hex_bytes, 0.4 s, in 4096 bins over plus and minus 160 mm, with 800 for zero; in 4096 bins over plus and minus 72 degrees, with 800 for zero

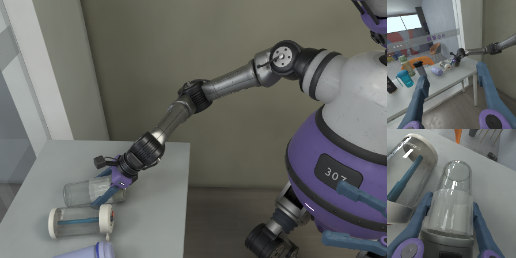R -273 753 634, -72 68 -12, -17 0 99, 74. L 249 494 371, -87 7 48, 48 -6 88, 100. Camera 1534, 0 64 77, 100 0 0

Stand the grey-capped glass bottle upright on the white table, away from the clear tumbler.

9808266B78097FB7BD5A1800800800800800800000
